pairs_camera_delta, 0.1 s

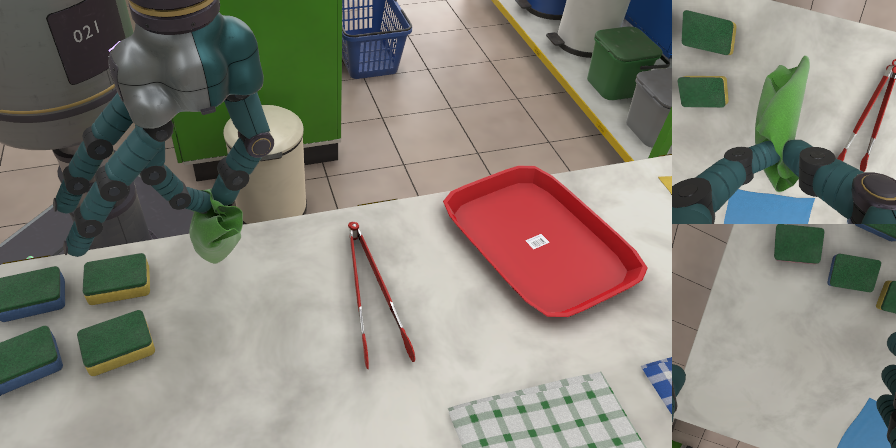R -494 140 586, 0 69 73, 79 -45 42, 202, tips 0 -119 232, 37 116 235, 0 116 235, -37 116 235. L -152 -42 778, 0 69 72, 90 -31 29, 0, tips 0 13 232, 37 -164 206, 0 -15 235, -37 -164 206. Camera 797, 0 -69 -72

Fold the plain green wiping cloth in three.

R: position x=+0 y=+0 z=+0 thumb thumb_x=+0 thumb_y=+0 thumb_z=+0 index index_x=+0 index_y=+0 index_z=+0 middle middle_x=+0 middle_y=+0 middle_z=+0 ring ring_x=+0 ring_y=+0 ring_z=+0 | L: position x=+0 y=+0 z=+0 rotation rx=+0.2 ry=+0.0 rz=+0.0 thumb thumb_x=+0 thumb_y=-26 thumb_z=-14 index index_x=+0 index_y=+0 index_z=+0 middle middle_x=+0 middle_y=+40 middle_z=-21 ring ring_x=+0 ring_y=+0 ring_z=+0
